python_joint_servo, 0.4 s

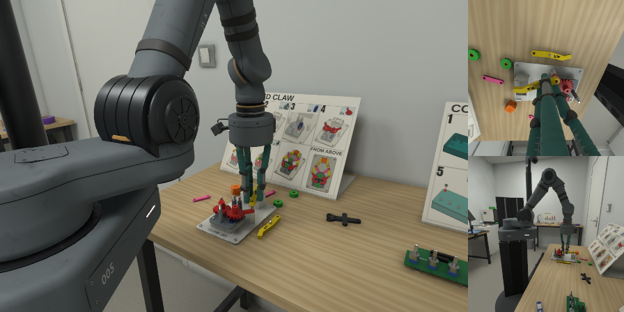R joints -40 -25 27 128 -7 29 39, 304 367 71, 0 0 -100, 32 -95 0, 22. Torso joints 746. Base. Camera 324 -262 399, -9 94 -34, 100 8 -4
arm.servo_j([-0.693, -0.444, 0.475, 2.230, -0.126, 0.501, 0.679])
arm.gripper.move(0.022)
torso.move(0.746)
base.move(0.000, 0.000, 0.000)

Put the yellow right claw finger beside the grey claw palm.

arm.servo_j([-0.693, -0.444, 0.497, 2.234, -0.118, 0.471, 0.688])
arm.gripper.move(0.010)
